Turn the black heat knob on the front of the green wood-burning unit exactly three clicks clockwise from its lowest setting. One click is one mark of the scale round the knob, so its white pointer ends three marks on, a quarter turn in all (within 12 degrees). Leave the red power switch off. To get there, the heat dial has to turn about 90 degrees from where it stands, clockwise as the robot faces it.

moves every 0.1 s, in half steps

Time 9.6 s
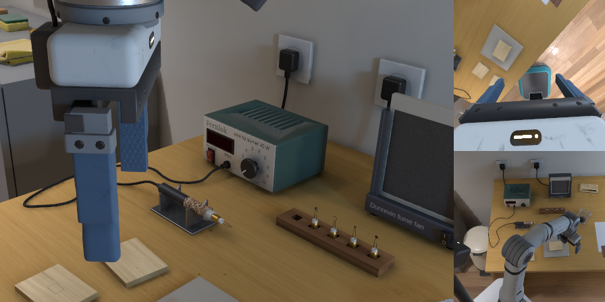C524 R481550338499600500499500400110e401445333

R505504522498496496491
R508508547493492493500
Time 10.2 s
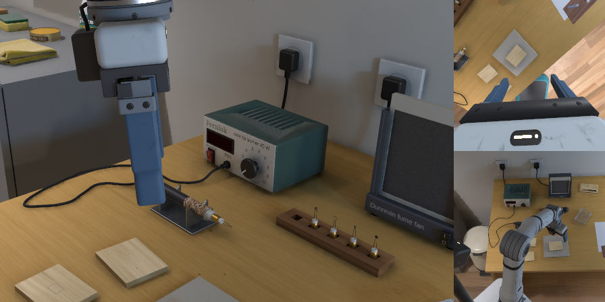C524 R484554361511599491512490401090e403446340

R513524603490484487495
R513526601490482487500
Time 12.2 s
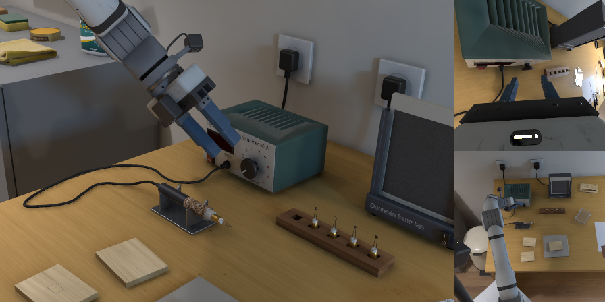C524 R502591456569570483550436442049e422491404

R515512506495488491500
R508506501497494494500
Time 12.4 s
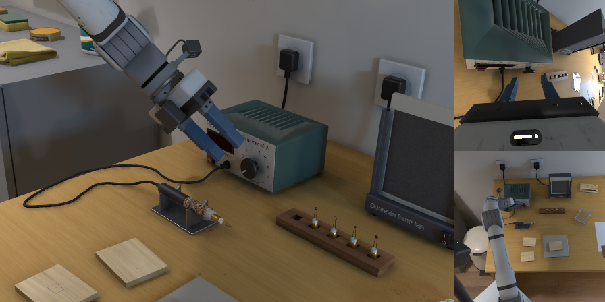C524 R503592456572568484551434445049e423493405

hold
hold
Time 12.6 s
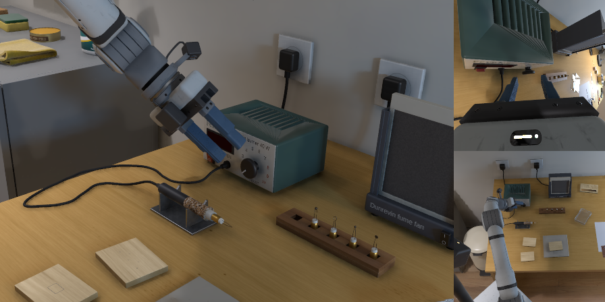C524 R504592456572567484550433445049e423493405

hold
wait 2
R502498498
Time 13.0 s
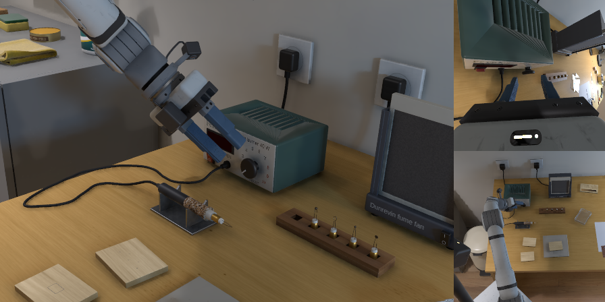C524 R504592456572567484550433445049e423493405

hold
hold
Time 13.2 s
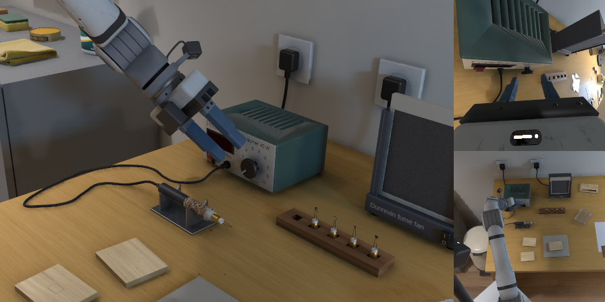C524 R504592456572567484550433445049e423493405

hold
R506506499
R512514497
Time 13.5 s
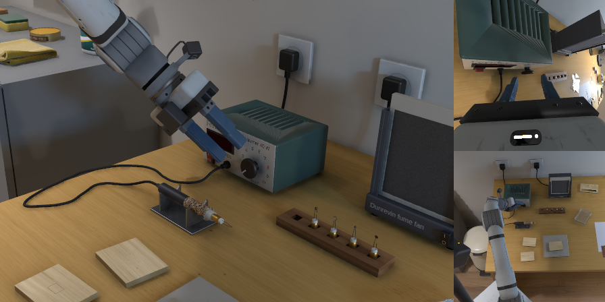C524 R504593456572567484550433445049e423493405

R519522494
R523526493
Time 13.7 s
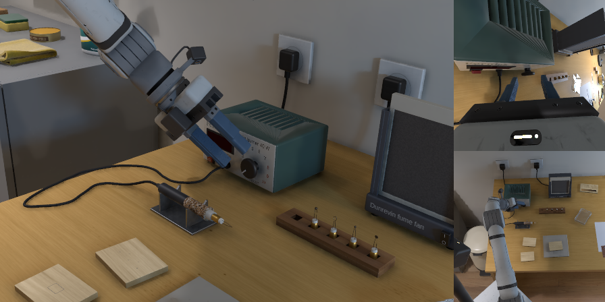C524 R506595455572567484550433445049e425495405

R526526495
R524522495
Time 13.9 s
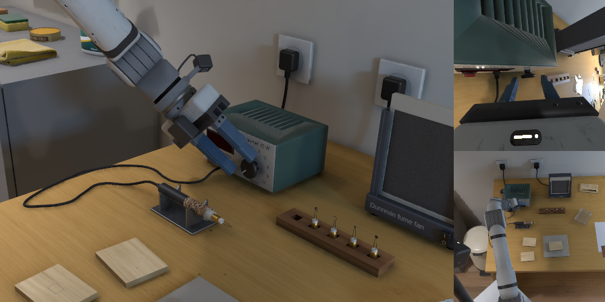C524 R509598455572567484550433445049e427498406

R516514496
R510510497
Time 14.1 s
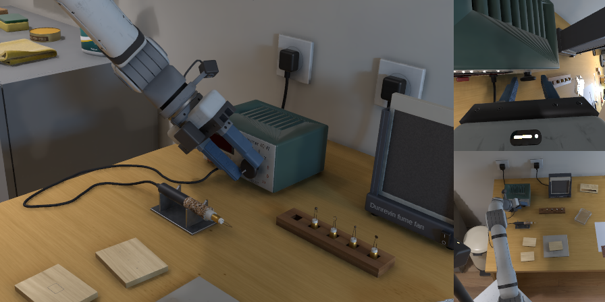C524 R511600454572567484550433445049e428499406

hold
hold
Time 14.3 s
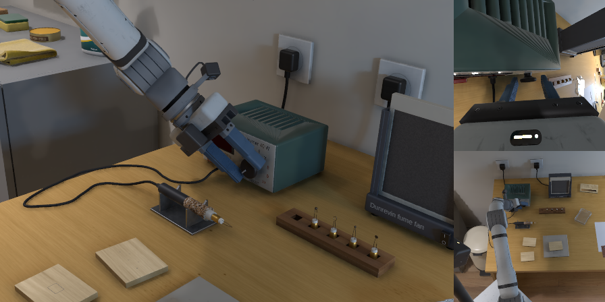C524 R511600454572567484550433445049e428500406

R500498500500500500480
hold
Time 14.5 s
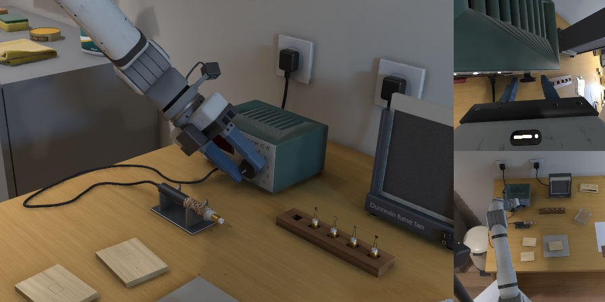C524 R511600454572567484550433445049e428500406

hold
hold
